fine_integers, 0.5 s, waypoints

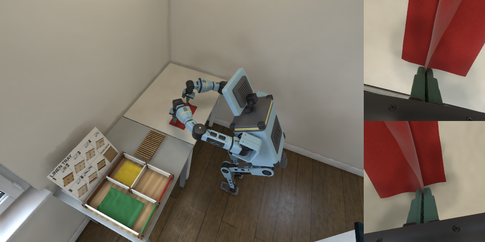R 698 -137 861, 9 -8 -99, 100 3 8, 2. L 687 147 861, 7 9 -99, -100 -4 -7, 2. Base. Camera 183 1139 2191, 26 -59 -77, -89 -45 4
69832,-13707,86107,21037,21685,-8,181,68712,14670,86138,-21865,21041,185,181,0,0,0

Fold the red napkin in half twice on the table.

70605,-14013,85081,21509,22184,-179,21,69635,14981,85258,-22430,21619,623,26,20,0,0
